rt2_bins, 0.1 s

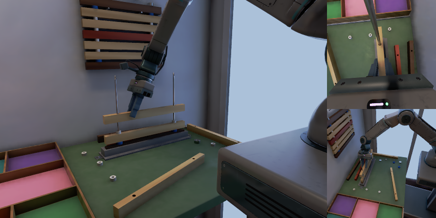R 618 220 138, -4 42 -91, 99 11 0, 17. Base. Camera -103 461 315, 87 -45 -21, -46 -89 -1

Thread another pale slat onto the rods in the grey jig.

0 128 128 120 128 128 128 255 128 128 128
